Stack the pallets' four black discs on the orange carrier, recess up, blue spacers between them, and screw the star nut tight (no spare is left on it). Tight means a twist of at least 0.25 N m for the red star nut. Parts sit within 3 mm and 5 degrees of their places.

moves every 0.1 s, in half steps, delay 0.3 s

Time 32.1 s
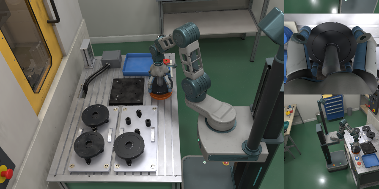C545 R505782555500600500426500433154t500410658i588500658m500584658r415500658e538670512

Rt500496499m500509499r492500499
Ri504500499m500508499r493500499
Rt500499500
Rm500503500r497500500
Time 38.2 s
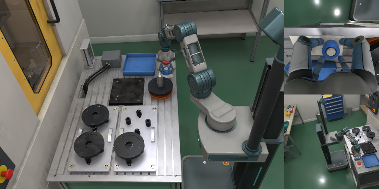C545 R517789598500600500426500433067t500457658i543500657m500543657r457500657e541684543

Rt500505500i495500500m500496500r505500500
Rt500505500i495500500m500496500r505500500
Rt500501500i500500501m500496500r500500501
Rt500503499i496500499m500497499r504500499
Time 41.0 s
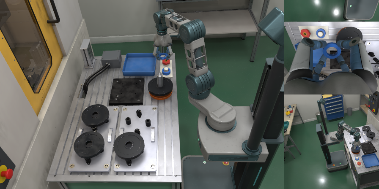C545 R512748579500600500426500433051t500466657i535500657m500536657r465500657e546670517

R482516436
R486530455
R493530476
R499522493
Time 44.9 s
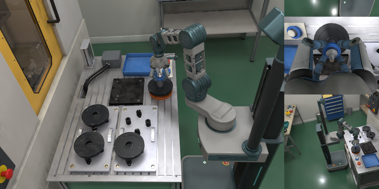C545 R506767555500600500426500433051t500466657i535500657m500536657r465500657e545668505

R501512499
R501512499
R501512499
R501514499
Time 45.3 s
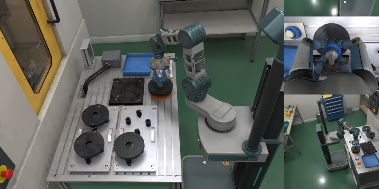C545 R506770555500600500426500433051t500466657i535500657m500536657r465500657e544668506

R501514499
R501512499
R501510499
R501510499
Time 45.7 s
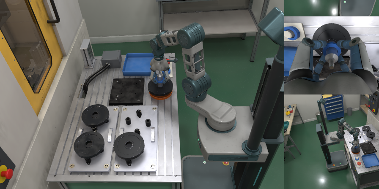C545 R506773555500600500426500433051t500466657i535500657m500536657r465500657e543668507

R501512499
R501512499
R501512499
R501512499
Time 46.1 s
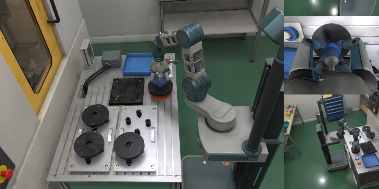C545 R506775555500600500426500433051t500466657i535500657m500536657r465500657e542669508

R501512499
R501510499
R501510499
R500510500
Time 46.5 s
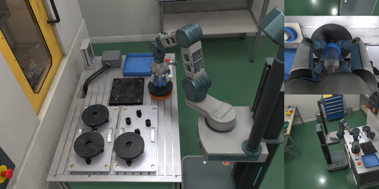C545 R506778555500600500426500433051t500466657i535500657m500536657r465500657e541669509

R500510500
R500508500
R500506500
R501504499
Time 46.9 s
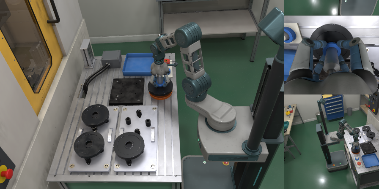C545 R506780555500600500426500433051t500466657i535500657m500536657r465500657e540669511

hold
hold
hold
R501502499t500507498i489500496m500489496r512500496
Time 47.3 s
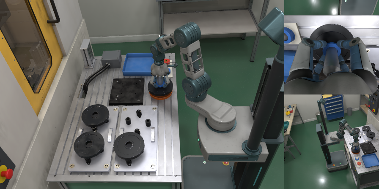C545 R506781555500600500426500433051t500466657i535500657m500536657r465500657e540670511

Rt500501500i498500500m500498500r502500500
R501502499t500498500i502500500m500502500r498500500
Rt500496500i504500500m500504500r496500500
Rt500492500i508500500m500507500r493500500
Rt500492500m500507500r493500500
Rt500495500m500503500
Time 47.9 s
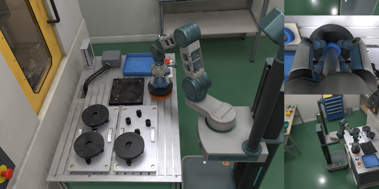C545 R506782555500600500426500433055t500464658i536500657m500538657r463500658e539670511

Rr499500500
hold
hold
R500494500t500498500i503500500m500503500r498500500
R500488500t500495500i505500500m500506500r495500500
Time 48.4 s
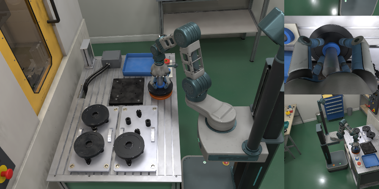C545 R506782555500600500426500433068t500456658i544500658m500544657r456500658e539670511

R500476500i505500500m500505500
R500464500t500495500i505500500m500505500r495500500
R500454500t500496500i504500500m500504500r495500500
R497446500t500495500i505500500m500505500r494500500
R499436501t500496500i505500500m500505500
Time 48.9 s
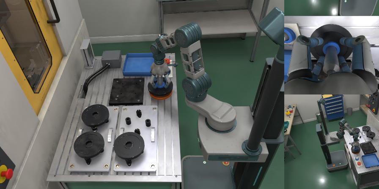C545 R506779555500600500426500433077t500452658i547500658m500548657r453500658e541669510

R499428501t500495500i506500500m500505500r495500500
R497422497t500496500m500505500r496500500
R493422487t500495500i505500500m500505500r494500500
R483434466t500496500i504500500m500505500
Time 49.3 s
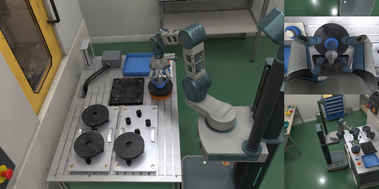C545 R506767555500600500426500433087t500447658i553500658m500553657r447500658e545668505

R475450446t500495500i506500500m500506500r494500500
R469474432t500496500
R466494423t500495500i506500500m500505500r494500500
R468504422t500496500m500504500
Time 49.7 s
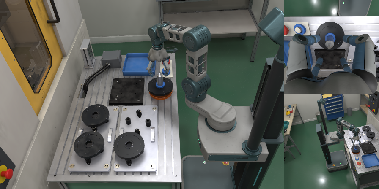C545 R504751552500600500426500433098t500441658i558500658m500558657r442500658e549667498

R469504421t500495500i506500500m500506500r494500500
R471504419t500496500
R469504421t500495500i506500500m500506500r495500500
R468504419t500496500r496500500
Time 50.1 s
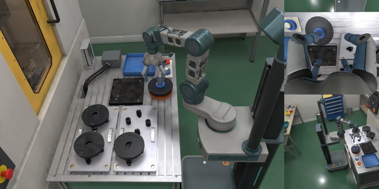C545 R497748536500600500426500433109t500436658i564500658m500564657r436500658e550667489

R466506418t500495500i505500500m500506500r494500500
R466504418t500496500i504500500m500504500
R468504419t500495500i506500500m500505500r494500500
R466506421i504500500m500504500
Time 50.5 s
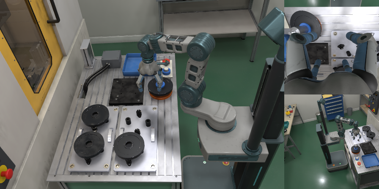C545 R491749519500600500426501433121t500430658i570500658m500570657r430500658e551667482

R465506419t500495500i506500500m500506500r495500500
R465504419
R468504419t500494500i506500500m500506500r495500500
R468506422m500504500
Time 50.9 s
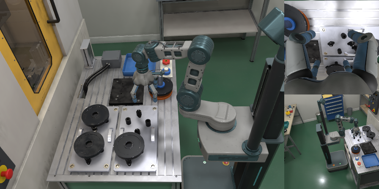C545 R484750501501600500426501433132t500425658i576500658m500575657r424500658e549667477

R468506425t500495500i505500500m500505500r494500500
R469504423
R469504421t500495500i505500500m500505500r495500500
R468504422
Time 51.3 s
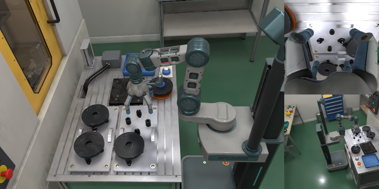C545 R476751483501600500425501433144t500418658i582500658m500582657r419500658e545667472

R466508423t500495500i505500500m500505500r495500500
R465516425
R468524425t500496500i505500500m500505500r495500500
R473534433t500497500
